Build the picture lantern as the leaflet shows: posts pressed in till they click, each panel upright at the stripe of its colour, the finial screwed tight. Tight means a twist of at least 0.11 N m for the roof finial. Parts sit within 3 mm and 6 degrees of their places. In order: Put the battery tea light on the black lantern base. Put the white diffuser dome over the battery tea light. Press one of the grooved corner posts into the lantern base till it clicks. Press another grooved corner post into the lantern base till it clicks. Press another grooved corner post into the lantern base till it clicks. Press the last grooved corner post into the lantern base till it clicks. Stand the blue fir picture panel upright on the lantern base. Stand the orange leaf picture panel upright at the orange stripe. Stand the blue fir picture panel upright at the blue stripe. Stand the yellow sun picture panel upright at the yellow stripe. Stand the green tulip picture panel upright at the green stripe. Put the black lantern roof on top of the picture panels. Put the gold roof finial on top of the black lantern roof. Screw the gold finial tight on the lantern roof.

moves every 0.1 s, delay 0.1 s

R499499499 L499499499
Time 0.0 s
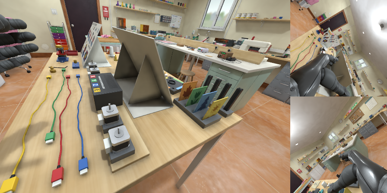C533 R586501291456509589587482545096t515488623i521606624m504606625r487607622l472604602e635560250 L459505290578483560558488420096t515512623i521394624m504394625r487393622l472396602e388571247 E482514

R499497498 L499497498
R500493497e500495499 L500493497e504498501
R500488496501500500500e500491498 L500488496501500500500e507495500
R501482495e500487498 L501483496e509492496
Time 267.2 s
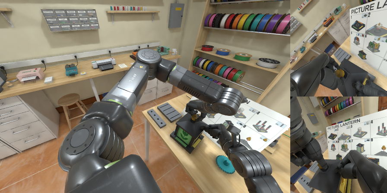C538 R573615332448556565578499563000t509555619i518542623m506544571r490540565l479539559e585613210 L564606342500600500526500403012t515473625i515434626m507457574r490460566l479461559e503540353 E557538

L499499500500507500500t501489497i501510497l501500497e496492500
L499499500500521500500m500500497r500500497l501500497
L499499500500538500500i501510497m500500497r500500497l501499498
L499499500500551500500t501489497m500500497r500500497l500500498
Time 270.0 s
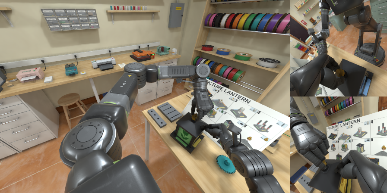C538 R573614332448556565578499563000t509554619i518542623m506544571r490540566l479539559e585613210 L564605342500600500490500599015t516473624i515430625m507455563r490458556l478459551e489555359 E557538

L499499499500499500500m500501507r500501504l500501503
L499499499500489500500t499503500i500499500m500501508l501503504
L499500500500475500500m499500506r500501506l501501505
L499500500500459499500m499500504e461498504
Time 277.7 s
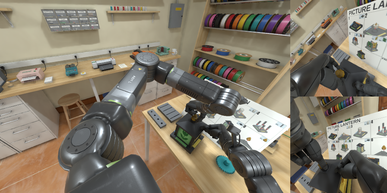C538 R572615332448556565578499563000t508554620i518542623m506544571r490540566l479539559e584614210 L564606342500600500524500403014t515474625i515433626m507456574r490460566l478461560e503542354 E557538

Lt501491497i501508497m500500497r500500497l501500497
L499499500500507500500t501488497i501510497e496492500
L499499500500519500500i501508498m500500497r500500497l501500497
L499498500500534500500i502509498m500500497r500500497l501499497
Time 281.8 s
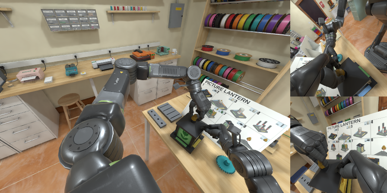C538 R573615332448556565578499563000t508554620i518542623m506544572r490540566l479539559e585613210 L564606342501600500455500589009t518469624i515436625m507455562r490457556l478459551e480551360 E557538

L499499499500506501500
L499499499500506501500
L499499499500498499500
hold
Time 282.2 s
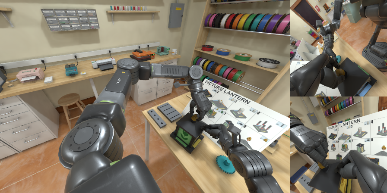C538 R573615332448556565578499563000t508554620i518542623m506544572r490540566l479539559e585613210 L564606342500600500461500592009t518470624i515436625m507455562r490457556l478459551e481551360 E557538

Lt498468486i506533484
hold
hold
hold
L500498499501499501500t498483494i503518494
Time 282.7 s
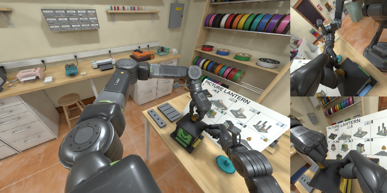C538 R573615332448556565578499563000t508554620i518542623m506544572r490540566l479539559e585613210 L564606342501600500457501590009t517469624i515435625m507455562r490457556l478459551e480551360 E557538

L500497499501497502500t501500500i500501500
Lt500501500i500499500
Lt500501500i500498500
Lt499501500i500498500
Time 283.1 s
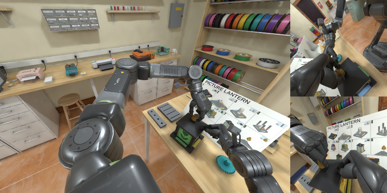C538 R573615332448556565578499563000t508554620i518542623m506544572r490540566l479539559e585613210 L564606342499600500455500589014t517473624i515433625m507455562r490457556l478459551e480551360 E557538

Lt500502500i500498500
L499499499t499508500i500494500m500501504r500502503l501501503
Lt499507500i500496500m500501506r500501503
Lt499504500m499500507r500502506l501502506
Lm499500506r500500504
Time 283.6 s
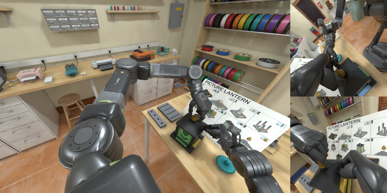C538 R573615332448556565578499563000t508554620i518542623m506544572r490540566l479539559e585613210 L564606342499600500455499589022t516479625i515428625m507456568r490458560l478460554e480551360 E557538

Lm500500505r500500502l500500503
Lm500501504r500500502l500500502
L499499499500494500500m500500502r500500502
L499499499500485500500m500500501l501500502
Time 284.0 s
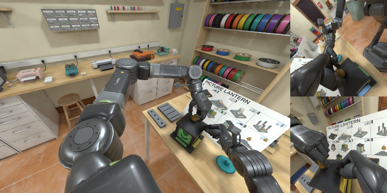C538 R573615332448556565578499563000t508554620i518542623m506544572r490540566l479539559e585613210 L564606342499600500453499588022t516479625i515428625m506457573r490459563l478461558e480551360 E557538

L499499500500472500500m500500501r500500502
L499499500500462500500e471494500
L499499499500460500500r500501501
L500498499500466499500t499499500i500501500r500501501
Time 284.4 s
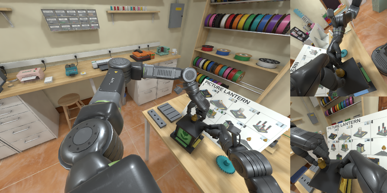C538 R573616332448556565578499563000t508554620i518542623m506544572r490540566l479539559e585614210 L564607342499600500419499559022t516479625i515428625m506457574r490459565l479461559e470550360 E557538

L500499498500477499500t499494500i500505500
L500498499500487499500
L499499499500495500500t500495500i500506500
L499499500500498500500t500495500i500506500
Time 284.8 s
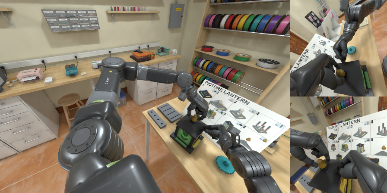C538 R573616332448556565578499563000t508554620i518542623m506544572r490540566l479539559e585614210 L564607342500600500408500540014t515474625i515432626m506457574r490460566l479461559e467550360 E557538

Lt500495500i500506500
Lt500499500i500502500
Lt501487496i502515495m500500499r500500499l500500499
Lt503474490i505527489m500500497r500500497l500500497
Lt504466485i507535483
Lm500500497r500500497
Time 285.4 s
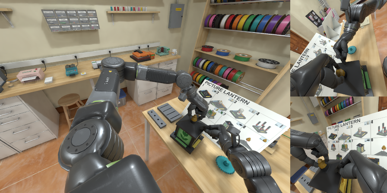C538 R573616332448556565578499563000t508554620i518542623m506544572r490540566l479539559e585614210 L564607342500600500408500539009t516470624i517435626m506457572r490460564l479461558e466550360 E557538

L499499498500502500500m500500497r500500497l501499498
L500499499500508500500m500500497l501499498
L500499499500514500500m500500497r500500497l501499498
L500498499500518500500m500500497l500500498
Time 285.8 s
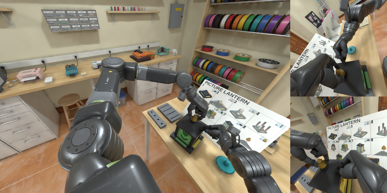C538 R573616332448556565578499563000t508554620i518543623m506544572r490540566l479539559e585614210 L564607342500600500411500545008t517470624i515436625m506457569r490460561l479460555e468550360 E557538

L499499499500518501500t501467486m500500497r500499497l500500498
L499499498500518501500
L499499498500518500500m500500497r500499498l500499498
L499499498500518500500
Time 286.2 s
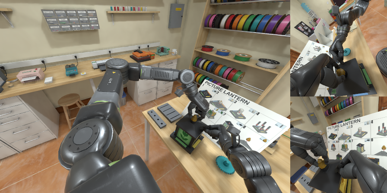C538 R573616332448556565578499563000t508554620i518542623m506544572r490540566l479539559e585614210 L564607342499600500424500565008t520470624i515436625m507457565r490459558l479459553e472552360 E557538

L498499498500517500500t497467486m500499498r500499499
L498499498500513501500
L498499498500510501500
Re497502501 L498499498500507501500t495468486m500499500r499499499e507497500
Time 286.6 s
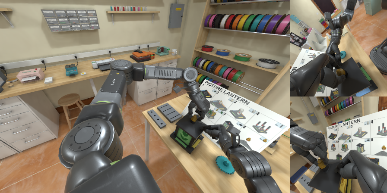C538 R573616332448556565578499563000t508553620i518542623m506544572r490540566l479539559e584614210 L564607342500600500438500578009t522469624i515435625m507456563r490458557l478459551e475553360 E557538

L499499499500498500500
Lt492468485i507535483
hold
hold
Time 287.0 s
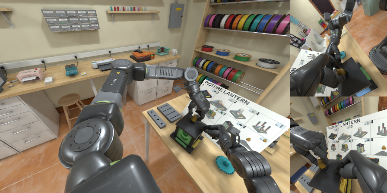C538 R573616332448556565578499563000t508554620i518542623m506544572r490540566l479539559e584614210 L564607342500600500437500578009t521469624i515435625m507455563r490458556l478459551e475552360 E557538

hold
Lt492468486
L498499498500500500500t495483495i503519494
L497499497500498500500t501500500i500501500
L497499497500498500500t500501500i500499500
Lt500501500i500499500
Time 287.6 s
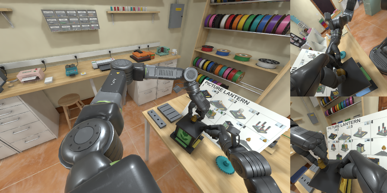C538 R573616332448556565578499563000t508553620i518542623m506544572r490540566l479539559e584614210 L564607342500600500435500576011t521471624i515434626m507455563r490458556l478459551e474552360 E557538

Lt500501499i500499499
Lt500502500i500498500
Lt498507500i500493500m500501504r500500503l500501502
Lt496506500m500501506r500501504l500502505
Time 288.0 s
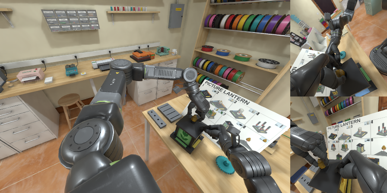C538 R573616332448556565578499563000t508554620i518542623m506544572r490540566l479539559e585614210 L564607342500600500435500576015t521473624i515431626m507455563r490458556l478459551e474552360 E557538

Lt495504500i500497500m500500506r501503504l500501504
Li500501500m500500506r500501505
Lm500501505r500501505l501500502
Lt499500500
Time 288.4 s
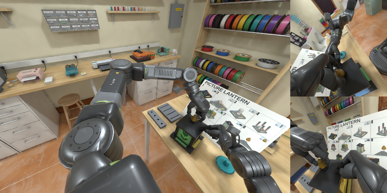C538 R573616332448556565578499563000t508554620i518542623m506544572r490540566l479539559e585614210 L564607342500600500435500576022t516479624i515427626m507456571r490460562l478460556e474552360 E557538

Ll500500502
Lm500500501r500500502l500500502
Lr500500501
hold
Ll501501501
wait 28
R497498498 L499489499
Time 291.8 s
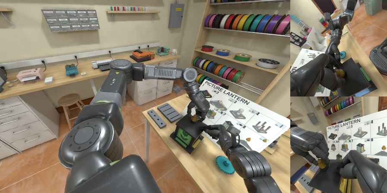C538 R573616332448556565578499563000t508554620i518542623m506544572r490540566l479539559e585614210 L564607342500600500435500576021t515479624i515428626m507457574r490460566l479461560e474552360 E557538

R499490495t506488505i498509503m500500502 L499480500500499500500t499502500i500498500
R504481489t504478506i497520505 L497472504497494500500t499508500i500492500
R510477481t505461506i496538506 L494473508492488500500t500513500i501487500
R515487469500501500500t504455504i496552502 L490480515486480500500t500517500i500484500
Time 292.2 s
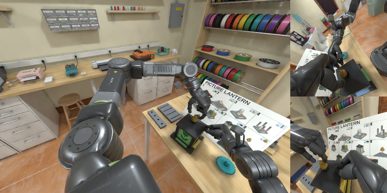C538 R574611328448556564578500563003t510533626i516558627m506544574r490540566l479539559e587612207 L563599343500600495430503571032t515485624i515420626m507457574r490460566l479461560e472550359 E557538

R519499461499502500500t505461499i499539499e513500464 L487489520482474500500t500518500i500483499
R521509457499502500500i500524496 L485496523480472500500t500515500i500486499
R520509460499502500500 L484497524480471500500i500492500
R515508469 L484498523480472500500
